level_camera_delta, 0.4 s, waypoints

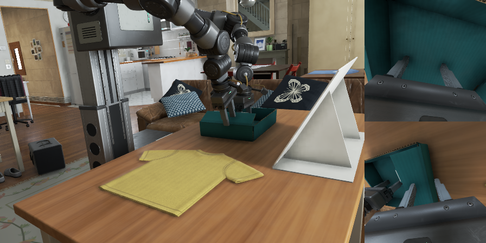R 151 256 1008, 19 94 27, -53 33 -78, 48. L 240 324 1170, 0 100 0, -57 0 -82, 80. Base. Camera 338, -2 24 97, 100 8 0

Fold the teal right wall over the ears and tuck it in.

R502507503505500498499 L500513501500500501501 B500500500
